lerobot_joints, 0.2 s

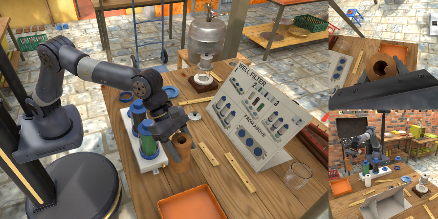R joints 50 43 43 -10 56 -163, 489 -553 270, 29 -56 -78, -89 -45 -1, 57. Torso joints 405. Camera 293 -897 782, 27 70 -67, 93 -36 0
{"j1.pos": 49.6, "j2.pos": 42.6, "j3.pos": 43.1, "j4.pos": -10.1, "j5.pos": 56.4, "j6.pos": -163.4, "grip.pos": 52, "t1.pos": 405.0}

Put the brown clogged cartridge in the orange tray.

{"j1.pos": 50.5, "j2.pos": 48.0, "j3.pos": 41.7, "j4.pos": -11.4, "j5.pos": 52.2, "j6.pos": -162.1, "grip.pos": 43, "t1.pos": 405.0}
